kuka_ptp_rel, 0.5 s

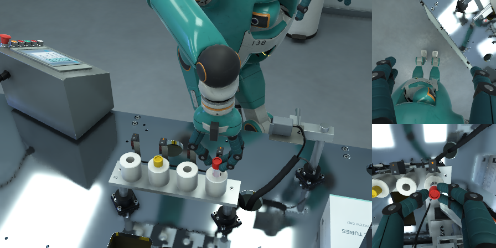R joints -32 141 32 61 -41 79 129, 532 -487 211, 2 3 -100, 71 71 4, 13, tips 0 -17 145, 12 13 146, -12 14 146. L joints 142 35 -70 88 -57 101 0, 367 -64 355, 0 0 -100, 0 -100 0, 126, tips 0 75 145, 12 -74 147, -12 -74 147. Torso joints 421. Camera 1013 -878 898, -61 40 -69, 54 84 1

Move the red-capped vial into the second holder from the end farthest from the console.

R: PTP_REL {A1 4.21, A2 3.26, A3 -0.34, A4 -10.94, A5 1.96, A6 11.73, A7 -4.12}
R: GRIP(11.3)
L: PTP_REL {A1 0.02, A2 -0.08, A3 -0.01, A4 -0.08, A5 -0.01, A6 0.02, A7 -0.01}
